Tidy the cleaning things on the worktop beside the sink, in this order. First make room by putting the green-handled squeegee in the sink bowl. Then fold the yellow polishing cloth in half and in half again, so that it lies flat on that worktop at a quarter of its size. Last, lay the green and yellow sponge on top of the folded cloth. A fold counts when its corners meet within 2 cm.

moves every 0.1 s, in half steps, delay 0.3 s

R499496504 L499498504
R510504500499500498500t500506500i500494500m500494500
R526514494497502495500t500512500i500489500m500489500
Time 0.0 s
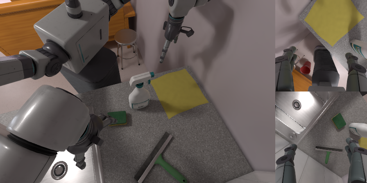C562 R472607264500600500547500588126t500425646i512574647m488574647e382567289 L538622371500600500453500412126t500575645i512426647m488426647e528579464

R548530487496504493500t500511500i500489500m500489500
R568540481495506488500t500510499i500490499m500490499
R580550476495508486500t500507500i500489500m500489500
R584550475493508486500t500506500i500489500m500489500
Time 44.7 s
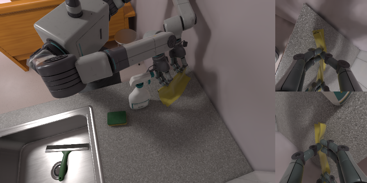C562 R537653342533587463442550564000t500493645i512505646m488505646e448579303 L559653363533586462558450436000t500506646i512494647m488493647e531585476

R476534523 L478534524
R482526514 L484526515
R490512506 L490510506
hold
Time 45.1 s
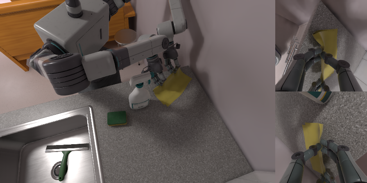C562 R531664348533587463442550565000t500493645i512505646m488505646e451580306 L553664370533587462558450436000t500506646i512494647m488493647e531587482

hold
hold
R495502503t500511494i500492496m500492496 L495504503t500488494i500510496m500509496
R493508504t500502497i500500498m500500498 L495510505t500498497i500501498m500500498e501500494
R493508504t500489500i500512500m500512500 L495510505t500511499i500489499m500489499
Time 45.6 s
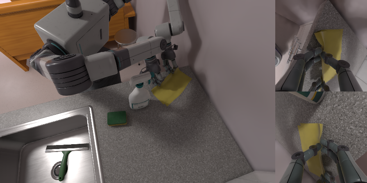C562 R530666349533587463442550565000t500493645i512505646m488505646e452580306 L552666371533587463558450436000t500506646i512494647m488493647e531588483

Rt500483501i500517501m500517501 L496500501t500517500i500483500m500484500
Rt500483501i500517501m500517501 L496496499t500518501i500483501m500484501
R498494500t500490501i500510501m500510501 Lt500511501i500490501m500491501
R498492500t500497500i500504500m500504500 L498492500t500504500i500496500
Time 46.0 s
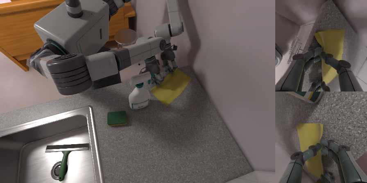C562 R530667350533587463442550565004t500489644i512510646m488510646e453580306 L552668372533587463558450436004t500510645i512490646m488489645e531587483

R498490501 L496490501
R487490511 L487488511
R478486522 L476486521
R470484530 L470484530
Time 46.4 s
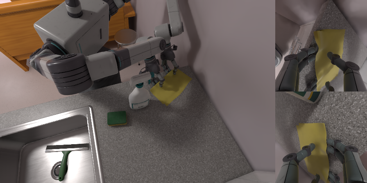C562 R530667350533587463442549565030t500476646i512523647m488523647e452580306 L552667371533587463558450436030t500524646i512477647m488477647e531587483

R468476531 L470478532
R470458530 L473458528
R476438523 L476436523
R482436514 L482436516e484486523
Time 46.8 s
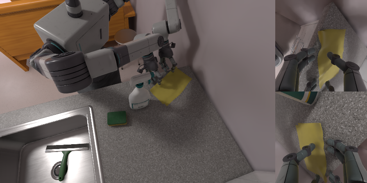C562 R526664354533587463442550565030t500476645i512523647m488523647e452578308 L547665376533587462558450436030t500524645i512477647m488477647e529586489

R488450507 L487450509e487486509
R495472503 L493472503
hold
R498498500
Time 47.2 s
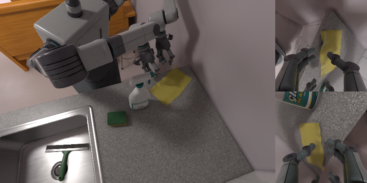C562 R521654359533587463442550564030t500476645i512523647m488523647e449573308 L543654381533586462558450436030t500524645i512477647m488477647e525584495

hold
R494496501 Lt500503500i500497500m500497500
R476490505 L495498495500492502500t500508500i500492500m500491500
R455486508 L496498491501484506500t500513500i500486500m500486500
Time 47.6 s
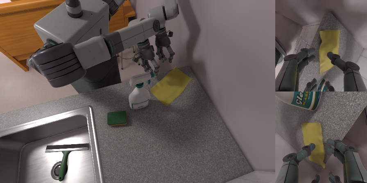C562 R521652359533587463442549565030t500476645i512523647m488523647e448573309 L543652381533587463558450436030t500524645i512477647m488477647e525583495

R430478510 L495500485502476509500t500517500i500483500m500483500
R411474510503502503500e461478482 L496500483502470511500m500487500
R401472501507504506500 L495502478501464513500i500492500
R398474490512506509500 L497502479501464513500
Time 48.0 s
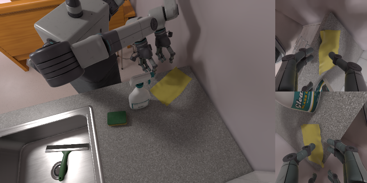C562 R516650360533587463442550564030t500476645i512523647m488523647e445571307 L543652380533588465564452440048t500533646i512468647m488468647e526582491

R399478476517506514500 L497502479501464513500
R403480467521508517500 L496502481501464513500
R406482461523510518500 L497502479501464513500
R412482463521510517500 L496502481501464513500e501492451
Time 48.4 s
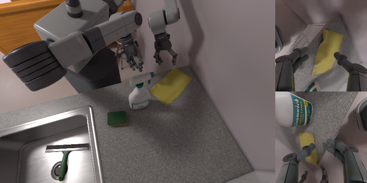C562 R495645360529590468442543569030t500476645i512523647m488523647e432569298 L543653376533591474581459458069t500543646i512458647m488458647e526579481

R429486471517506514500 L496502481499464514500e500492457
R449488482512504509500 L498500483499464514500
R473494492 L500502484501464513500
R490496498501502504500 L500502482501464513500
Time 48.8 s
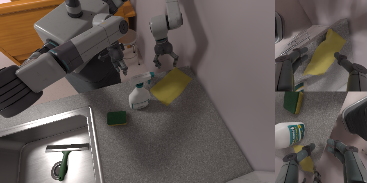C562 R477642353517597480442526577030t500476645i512523647m488523647e417576285 L542654372530594483592467480069t500544646i512458647m488458647e526577472

L498504481501464513500
L498502481499464514500
L498502483501464515500
L498500483501464513500
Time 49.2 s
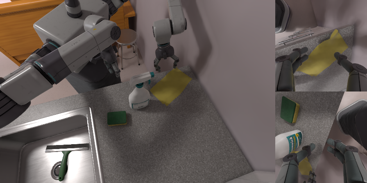C562 R472641351514598484443521579030t500476645i512523647m488523647e413578282 L542655368525596490597475501069t500544646i512458647m488458647e527576466

L498502483501464513500
L498502481499464512500
L500504484499464514500
L500502484501464513500
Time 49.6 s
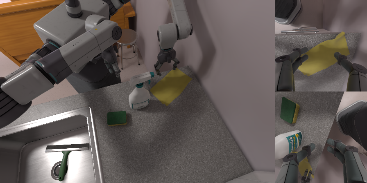C562 R472641351513598484443521579030t500476645i512523647m488523647e414578282 L542656365517598496595485526069t500544646i512458647m488458647e527578459

L500502484501466513500
L497502485501466513500
L498502489500472510500
L498500491499482506500
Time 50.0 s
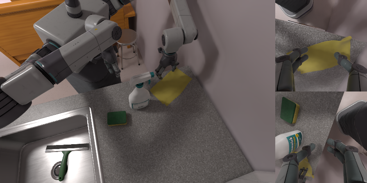C562 R472641351513598484443521579030t500476645i512523647m488523647e414578282 L542657360507600500585494553069t500544646i512458647m488458647e528581452

L499500498499490504500
hold
L500496502500500500500
hold
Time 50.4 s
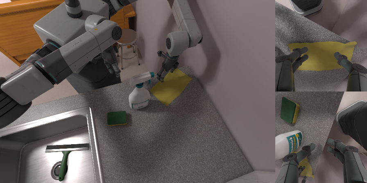C562 R472641351513598484443521579030t500476645i512523647m488523647e414578282 L542658358501600500575499566069t500544646i512458647m488458647e528582450

hold
hold
L499498504
R499498504 L499498506
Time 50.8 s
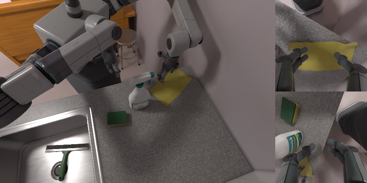C562 R472641351513598484443521579030t500476645i512523647m488523647e414578282 L542658357501600501574499567069t500544646i512458647m488458647e528582449

hold
L499496504
hold
hold
L498520501e501506494
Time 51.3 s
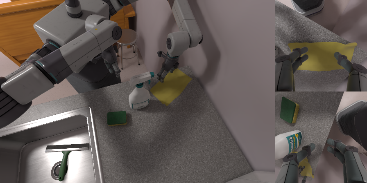C562 R472641351513598484443521579030t500476645i512523647m488523647e414578283 L542658358501600500574499567069t500544646i512458647m488458647e528582450

L497542503
L497550503
L500540502
L502526500
L505512497
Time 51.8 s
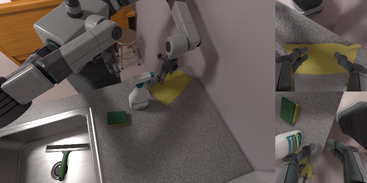C562 R472641351513598484443521579030t500476645i512523647m488523647e414578283 L542665358500600501574499567069t500544646i512458647m488458647e529584449

L510500494
L510498494
L510498494
L510498494
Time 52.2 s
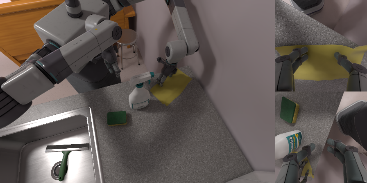C562 R472641351513598484443521579030t500476645i512523647m488523647e414578283 L543669357501600501574499567069t500544646i512458647m488458647e530586448

hold
hold
hold
hold
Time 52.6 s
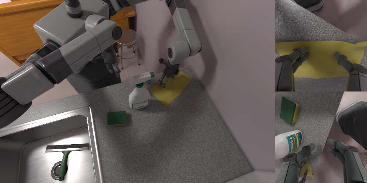C562 R472641351513598484443521579030t500476645i512523647m488523647e414578283 L545669356500600501574499567069t500544646i512458647m488458647e530587446

hold
L502498500
L504498499
L507498497
L507498497
L507496496
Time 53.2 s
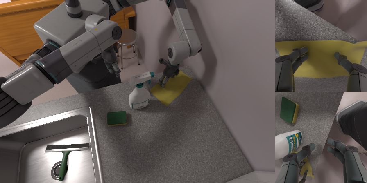C562 R472641351513598484443521579030t500476645i512523647m488523647e414578283 L546669356501600500574499567069t500544646i512458647m488458647e530588446

L507496496
hold
hold
hold
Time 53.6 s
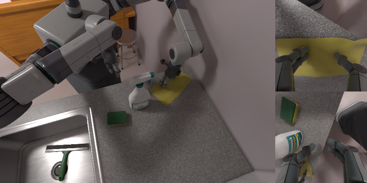C562 R472641351513598484443521579030t500476645i512523647m488523647e414578283 L547669354500600501574499567069t500544646i512458647m488458647e530588445

L489496510498498500500
L479494518498498501500
L472494522
L472496522
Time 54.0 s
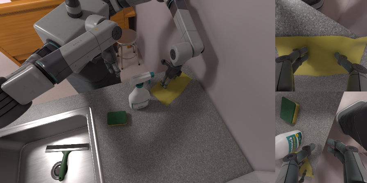C562 R472641351513598484443521579030t500476645i512523647m488523647e414578283 L548669354501600500574499567069t500544646i512458647m488458647e530588444

L479500518
L489504510
L500504502
L505502497
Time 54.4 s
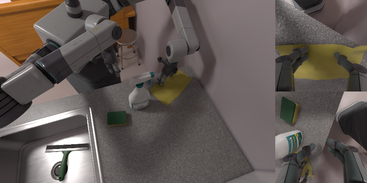C562 R472641351513598484443521579030t500476645i512523647m488523647e414578283 L542669358500600499574500567069t500544646i512458647m488458647e530586450

L509498496
L510498494
L510498494
L510498494
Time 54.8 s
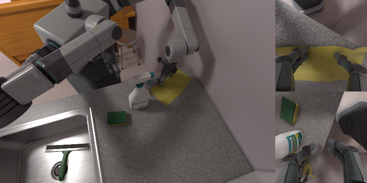C562 R472641351513598484443521579030t500476645i512523647m488523647e414578283 L543670358500600500574501567069t500544646i512458647m488457647e530587449

L507498496m500499500
hold
L500498502
hold
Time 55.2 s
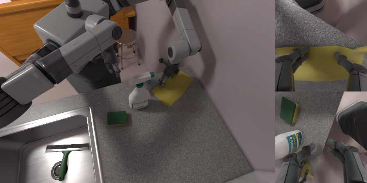C562 R472641351513598484443521579030t500476645i512523647m488523647e414578283 L545670356500600500574501567069t500544646i512458647m488457647e531588447

L500494502t500503500i500497500m500497500
L502484499t500509500i500492500m500490500
L511474490499498498500t500510500i500490500m500488500
L528476470495492495500m500492500
L545488449494486492500m500497500
L558496438492484492500
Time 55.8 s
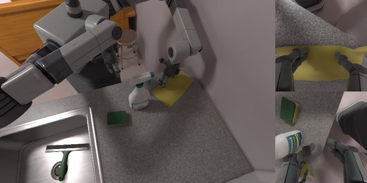C562 R472641351513598484443521579030t500476645i512523647m488523647e414578283 L546669356500600500574501567075t500546646i512455647m488454647e530588447

L560498436492484492500m500501500
L555500441492484492500
L542508454494488492500
L524514475
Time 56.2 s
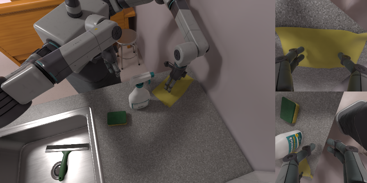C562 R472641351513598484443521579030t500476645i512523647m488523647e414578283 L556666345505600495567500574090t500554646i512447647m488446647e529592436

L510516494497498495500
L501510502
hold
L497498503500500500500
